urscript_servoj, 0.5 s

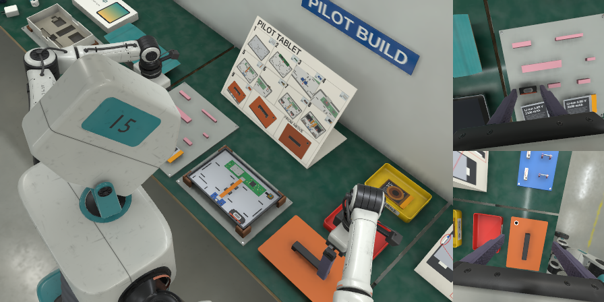R joints 104 51 -98 90 -81 94 -59, 502 -301 165, 0 0 -100, -99 -12 0, 128. L joints 77 75 -85 90 87 -82 22, 442 473 35, 0 0 -100, 12 -99 0, 62. Torso joints 356. Base. Camera -70 -549 1313, 37 47 -80, 80 -60 3
servoj([1.8207, 0.8899, -1.7087, 1.5622, -1.4158, 1.6323, -1.0214]) # right
rq_move(0) # right
servoj([1.3455, 1.3028, -1.4818, 1.5763, 1.5098, -1.4392, 0.3912]) # left
rq_move(131) # left
set_torso([0.356])
set_base([0.000, 0.000, 0.0000])

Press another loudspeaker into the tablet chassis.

servoj([1.3242, 1.2988, -1.4883, 1.5665, 1.5045, -1.4120, 0.3869]) # left
set_base([0.000, 0.000, 0.0002])
